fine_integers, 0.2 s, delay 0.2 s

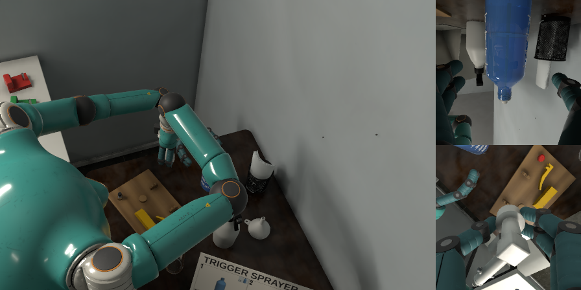R 433 62 922, 0 0 -100, -77 -64 0, 25, tips 0 -21 144, 12 22 146, -12 21 146. L 585 75 795, 4 -98 -21, 100 4 0, 113, tips 0 66 145, 12 -65 147, -12 -65 147. Base. Camera -138 -643 2300, 42 39 -82, 78 -62 11
43285,6178,92174,-28446,13292,32,2461,0,-2052,14444,1152,2185,14649,-1152,2053,14620,58536,7520,79499,13306,13832,-10745,11344,0,6572,14545,1151,-6454,14658,-1152,-6510,14688,0,0,0

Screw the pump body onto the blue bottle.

52920,2921,92726,-27810,14631,-32,1015,0,806,12971,1152,-323,13649,-1151,-301,13624,58559,6712,79679,13236,13877,-10683,11322,0,6562,14551,1151,-6510,14646,-1152,-6428,14679,-4,-17,0
